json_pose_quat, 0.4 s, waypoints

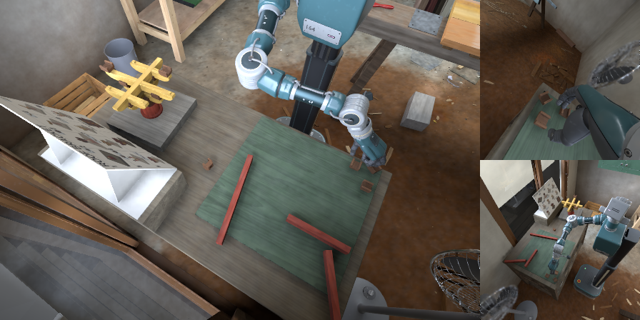R 349 338 940, 0 0 -100, -7 100 0, 51, tips 15 14 125, 24 79 125, 7 80 125, -10 40 66, -22 39 59. Base. Camera 928 240 1707, -38 -27 -88, -58 82 0
{"arm": {"position": [0.349, 0.338, 0.940], "rotation": [0.002, -0.036, 0.999, 0.001], "gripper": 0.051, "thumb": [0.015, 0.014, 0.125], "index": [0.024, 0.079, 0.125], "middle": [0.007, 0.080, 0.125], "ring": [-0.010, 0.040, 0.066], "little": [-0.022, 0.039, 0.059]}, "base": [0.000, 0.000, 0.000]}

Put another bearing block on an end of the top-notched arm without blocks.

{"arm": {"position": [0.347, 0.339, 0.915], "rotation": [-0.001, -0.038, 0.999, 0.002], "thumb": [0.015, 0.015, 0.125], "ring": [-0.010, 0.040, 0.065], "little": [-0.021, 0.040, 0.059]}, "base": [0.000, 0.000, -0.001]}
